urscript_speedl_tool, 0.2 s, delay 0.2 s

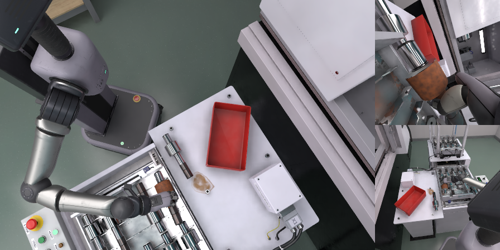R -60 1023 -52, 37 91 -19, 88 -28 39, 4, tips 13 29 103, 20 46 105, 6 45 103, -9 37 47. Camera 1120, 0 98 22, 100 0 0

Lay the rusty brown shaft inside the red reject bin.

speedl(in_tool([0.090, 0.204, 0.011, 0.12, 0.01, 0.15]), a=5)
rq_move(255)
set_thumb([0.000, 0.000, 0.000])
set_index([0.000, 0.000, 0.000])
set_middle([0.000, 0.000, 0.000])
set_ring([0.000, 0.000, 0.000])
